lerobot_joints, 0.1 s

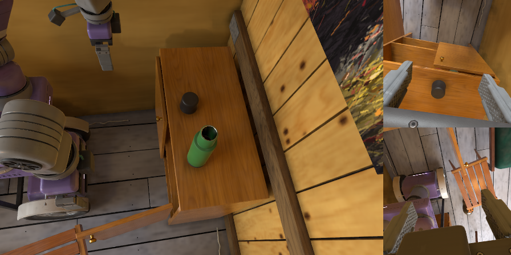R joints 4 10 4 53 -23 115 -10, 374 -339 1234, 0 0 -100, 0 -100 0, 94. L joints -35 32 2 53 -18 107 33, 429 14 1189, 0 0 -100, 0 100 0, 94. Torso joints 134. Camera 510 -480 1772, 18 38 -91, 98 -15 13
{"right_j1.pos": 3.6, "right_j2.pos": 10.4, "right_j3.pos": 4.2, "right_j4.pos": 53.2, "right_j5.pos": -23.0, "right_j6.pos": 114.7, "right_j7.pos": -9.5, "right_grip.pos": 100, "left_j1.pos": -34.7, "left_j2.pos": 31.5, "left_j3.pos": 1.9, "left_j4.pos": 53.0, "left_j5.pos": -17.8, "left_j6.pos": 107.0, "left_j7.pos": 32.9, "left_grip.pos": 100, "t1.pos": 134.5}

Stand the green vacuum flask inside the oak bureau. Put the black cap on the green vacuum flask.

{"right_j1.pos": 4.1, "right_j2.pos": 7.6, "right_j3.pos": 4.4, "right_j4.pos": 61.2, "right_j5.pos": -21.2, "right_j6.pos": 105.7, "right_j7.pos": -7.8, "right_grip.pos": 100, "left_j1.pos": -33.8, "left_j2.pos": 31.2, "left_j3.pos": 1.7, "left_j4.pos": 56.0, "left_j5.pos": -18.5, "left_j6.pos": 102.8, "left_j7.pos": 32.0, "left_grip.pos": 100, "t1.pos": 134.4}
